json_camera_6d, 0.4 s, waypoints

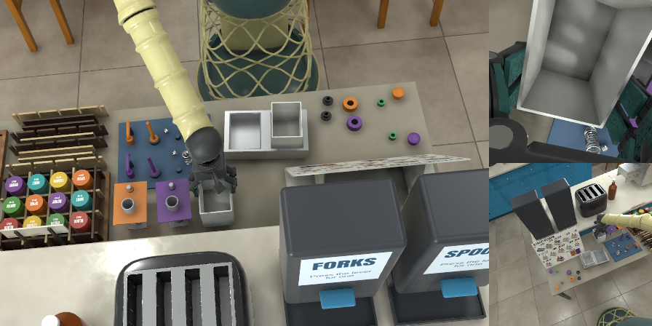R -81 60 1546, 6 46 89, -99 10 1, 84. Camera 2289, -5 -45 -89
{"arm": {"position": [-0.081, 0.060, 1.546], "rotation": [0.085, 0.883, -0.462, -0.995, 0.102, 0.011], "gripper": 0.084}}

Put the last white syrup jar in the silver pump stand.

{"arm": {"position": [-0.058, -0.034, 1.520], "rotation": [0.056, 0.883, -0.467, -0.997, 0.077, 0.026], "gripper": 0.076}}
